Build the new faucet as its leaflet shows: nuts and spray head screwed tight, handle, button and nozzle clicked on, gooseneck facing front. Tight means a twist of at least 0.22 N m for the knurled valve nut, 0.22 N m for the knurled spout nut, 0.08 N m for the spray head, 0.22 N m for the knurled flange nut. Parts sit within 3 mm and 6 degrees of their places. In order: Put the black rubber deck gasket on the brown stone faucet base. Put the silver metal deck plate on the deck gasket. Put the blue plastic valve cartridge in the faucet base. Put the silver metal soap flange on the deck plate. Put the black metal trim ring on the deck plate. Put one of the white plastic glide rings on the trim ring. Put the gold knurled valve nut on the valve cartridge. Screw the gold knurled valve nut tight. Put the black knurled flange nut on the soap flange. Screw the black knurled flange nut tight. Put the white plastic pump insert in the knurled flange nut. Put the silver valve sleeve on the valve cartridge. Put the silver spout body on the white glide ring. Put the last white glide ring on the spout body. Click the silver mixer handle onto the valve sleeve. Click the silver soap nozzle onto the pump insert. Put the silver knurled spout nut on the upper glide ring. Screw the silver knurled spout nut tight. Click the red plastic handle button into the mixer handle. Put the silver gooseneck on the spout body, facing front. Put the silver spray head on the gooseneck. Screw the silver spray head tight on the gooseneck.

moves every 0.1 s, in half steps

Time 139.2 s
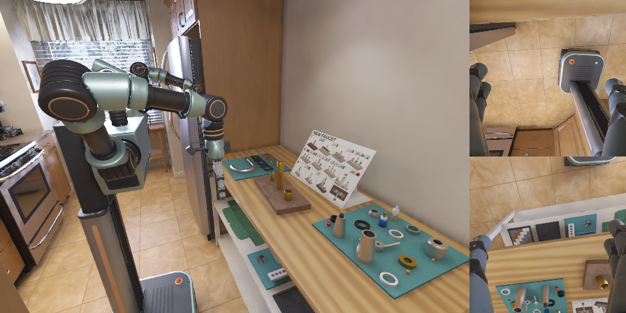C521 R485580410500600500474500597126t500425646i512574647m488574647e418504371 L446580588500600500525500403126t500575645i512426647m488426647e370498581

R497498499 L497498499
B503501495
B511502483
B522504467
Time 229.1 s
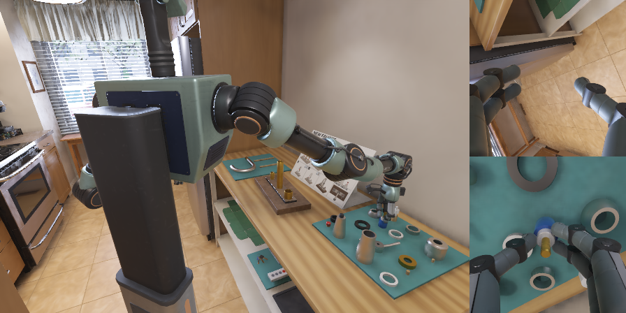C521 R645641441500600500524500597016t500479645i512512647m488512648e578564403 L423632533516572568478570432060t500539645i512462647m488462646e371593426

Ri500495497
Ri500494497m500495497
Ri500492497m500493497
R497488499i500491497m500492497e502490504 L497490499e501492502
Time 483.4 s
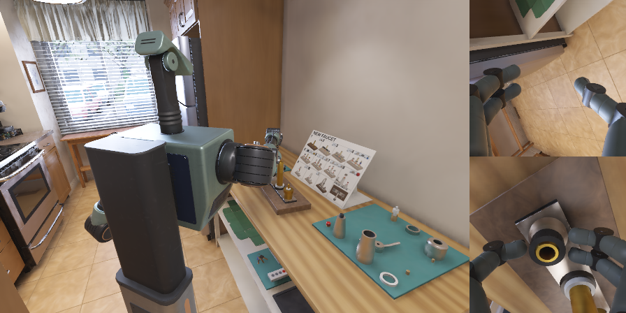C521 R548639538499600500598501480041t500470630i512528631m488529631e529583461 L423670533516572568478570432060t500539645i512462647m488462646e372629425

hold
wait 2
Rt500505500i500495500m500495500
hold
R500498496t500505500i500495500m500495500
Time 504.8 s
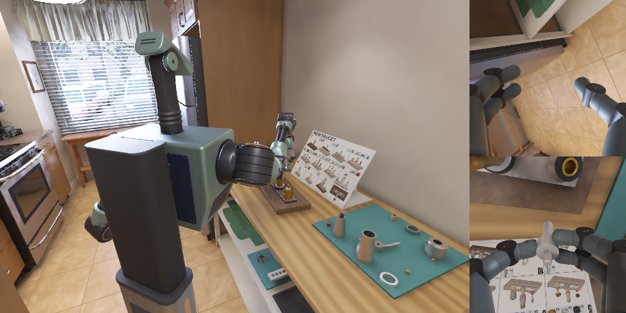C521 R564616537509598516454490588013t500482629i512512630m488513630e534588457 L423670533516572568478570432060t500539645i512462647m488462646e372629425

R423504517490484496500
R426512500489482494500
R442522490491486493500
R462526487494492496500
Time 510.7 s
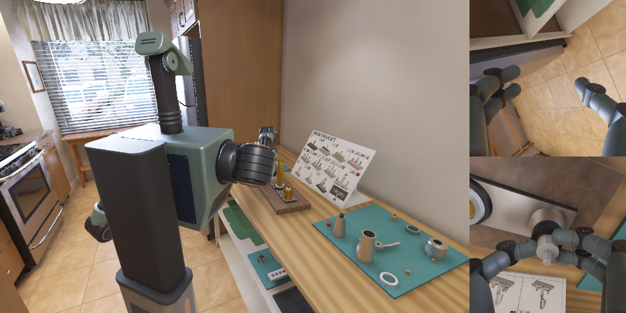C521 R547635538513599506443503582014t500482630i512512630m488513630e522592458 L423670533516572568478570432060t500539645i512462647m488462646e372629425

Rt500497500i500503500m500503500
Rt500496500i500504500m500504500
Rt500491500i500511500m500510500
Rt500494500
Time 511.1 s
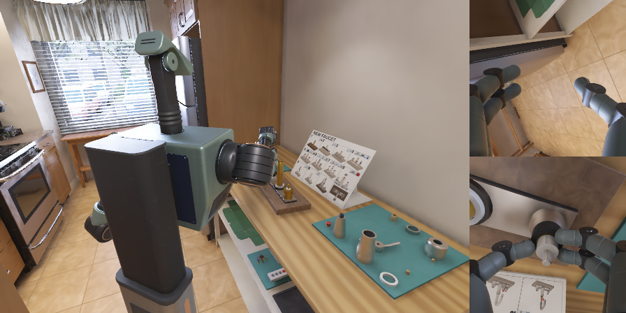C521 R547635538513599506443503582021t500478630i512515630m488517630e522592458 L423670533516572568478570432060t500539645i512462647m488462646e372629425

Rt500497500
Ri500504500
hold
hold
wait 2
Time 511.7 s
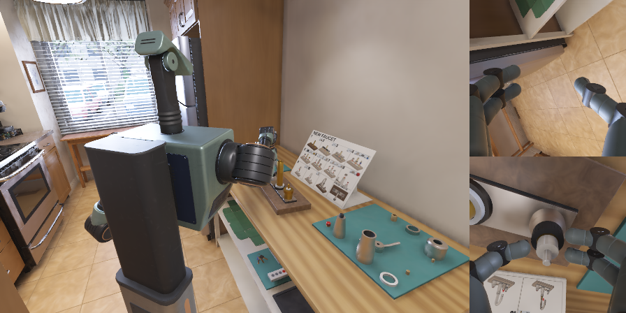C521 R547635538514599506443503582034t500474630i512525630m488525631e522592458 L423670533516572568478570432060t500539645i512462647m488462646e372629425

R499478498
R500456500
R504434500
R515426500503502501500t500498500i500502500m500502500
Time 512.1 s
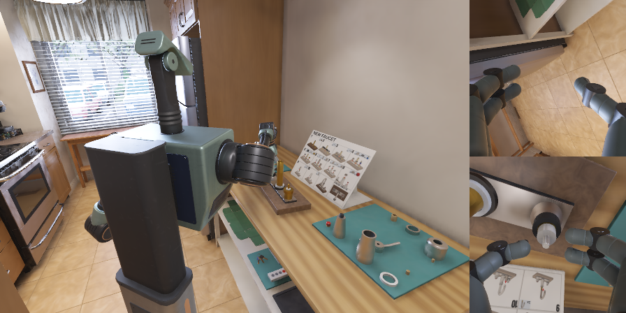C521 R547630538514599506443503582034t500474630i512525630m488525631e522590459 L423670533516572568478570432060t500539645i512462647m488462646e372629425

R544440508509508505500
R570466512515512509500t500497500i500503500m500503500
R584482504516516508500
R583488485514516507500t500498500i500502500m500503500
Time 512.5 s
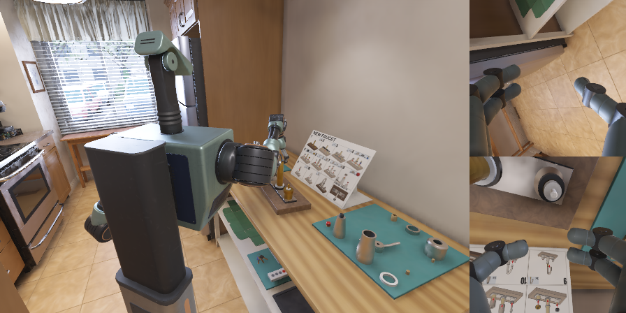C521 R559619540510599513450493586039t500471630i512528631m488528631e531585459 L423670533516572568478570432060t500539645i512462647m488462646e372629425

R575492462511516506500i500502500m500502500
R570496443508514503500t500498500i500502500m500502500
R564500435505514502500
R563504433504514500500t500498500i500502500m500502500
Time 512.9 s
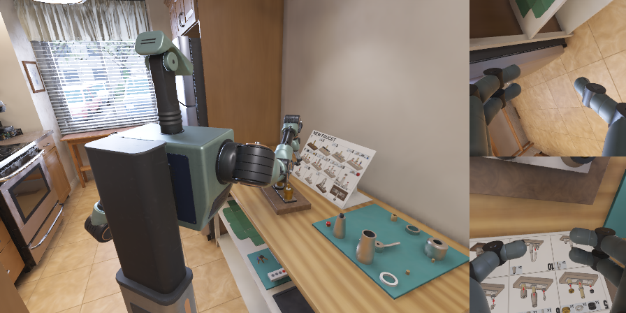C521 R574618531509598519460486591043t500469630i512530631m488530631e540593453 L423670533516572568478570432060t500539645i512462647m488462646e372629425

R559508432504512498500
R553512428506506498500t500498500i500502500
R545512425505502496500i500501500m500501500
R544512419505502496500i500501500m500501500
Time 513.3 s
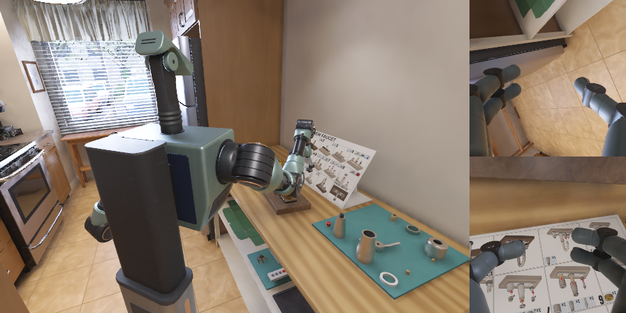C521 R585620518511597521465484592046t500468630i512531631m488531631e548603441 L423670533516572568478570432060t500539645i512462647m488462646e372629425

R540512419505500496500
R540514419505500496500t500499501i500501501m500502501
R540514419505500496500i500501501
R541510420505500496500t500498502i500502502m500502502
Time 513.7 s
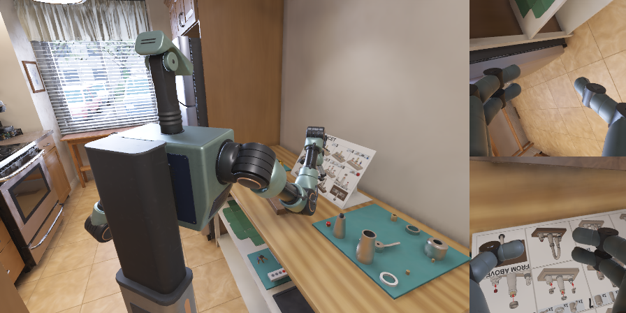C521 R594624499515596526464481592049t500467630i512532631m488533631e557611424 L423670533516572568478570432060t500539645i512462647m488462646e372629425

R543508422500500496500
R543506422495502498500i500502503m500502503
R544504423493502499500t500499501i500501502m500501502
R543502422491500499500t500499501i500501502m500501502
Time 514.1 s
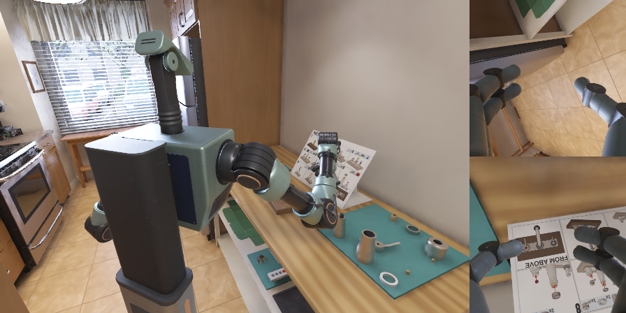C521 R603625483517596524465484592053t500465632i512535634m488535634e567611407 L423670533516572568478570432060t500539645i512462647m488462646e372629425

R544500419490500498500t500499501
R543500422490502498500t500498503i500502502m500501502
R547500420490502498500t500498503m500501502
R549500419491500499500t500498503i500502503m500502503
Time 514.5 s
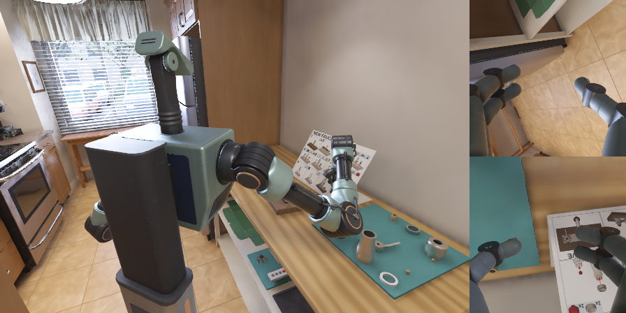C521 R613626467519597517465490593056t500463635i512536636m488536636e577604390 L423670533516572568478570432060t500539645i512462647m488462646e372629425

R549500419491500499500
R546500418491502499500t500498502i500501502m500502502
R547498420491502499500t500499501m500501501
R550496421492500501500t500499501i500501502m500501502
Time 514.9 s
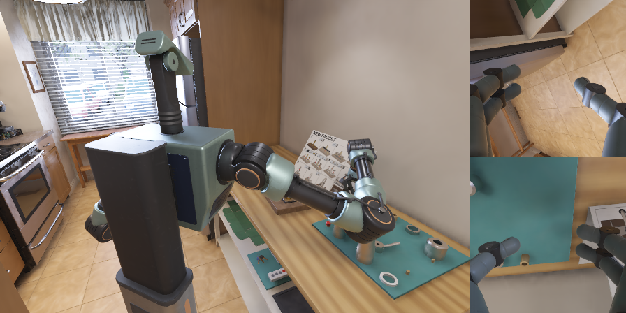C521 R624626450520597511466497594060t500461637i512538638m488538638e584589372 L423670533516572568478570432060t500539645i512462647m488462646e372629425

R554498426493500505500
R558500431494500507500t500499502i500501502m500501502
R559500434495500509500
R559500434495500509500t500499502i500501501m500501501
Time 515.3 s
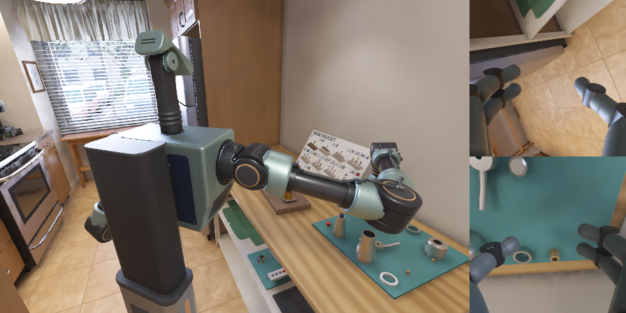C521 R636627435515599506466499594062t500460639i512539640m488540640e587572362 L423670533516572568478570432060t500539645i512462647m488462646e372629425

R561500432495500509500t500499501
R562498431495500509500t500499501i500501501m500501501
R563500433497500508500t500499501
R563504433495500509500t500499502i500501502m500501502
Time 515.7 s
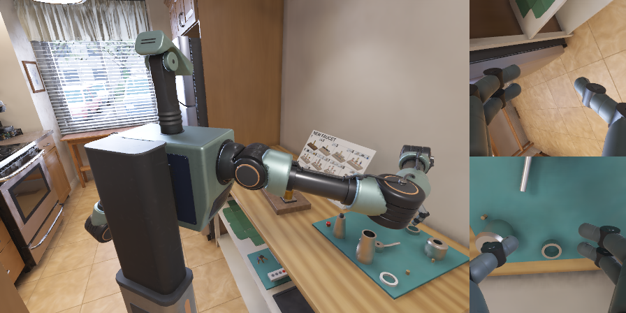C521 R649627421509600504466500594065t500459640i512541641m488541641e588571363 L423670533516572568478570432060t500539645i512462647m488462646e372629425

R561506434494500507500t500499501m500500501
R557508438494500507500
R549516445496500506500
R538524456497500503500
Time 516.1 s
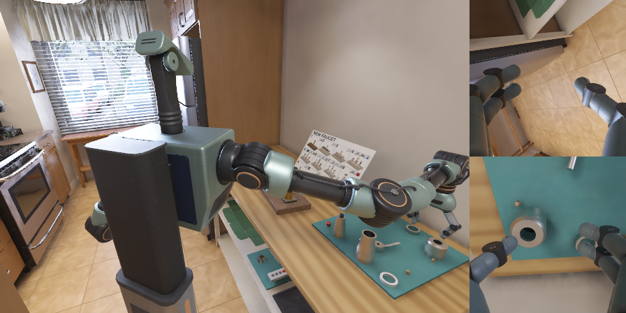C521 R661630408502600501465499594067t500458641i512541643m488541642e589578373 L423670533516572568478570432060t500539645i512462647m488462646e372629425

R527522467496500502500
R519516477
R508508488
hold
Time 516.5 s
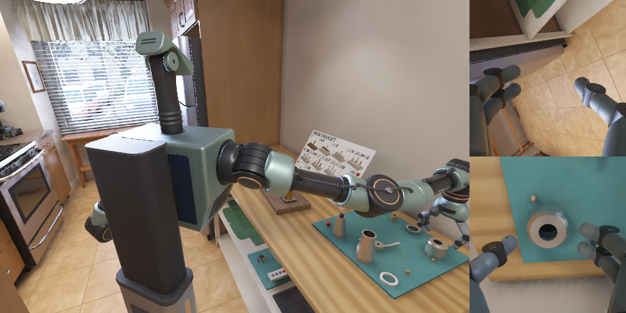C521 R666634403500600500465500594066t500458641i512541643m488541642e589578380 L423670533516572568478570432060t500539645i512462647m488462646e372629425

hold
hold
hold
hold
R496496500
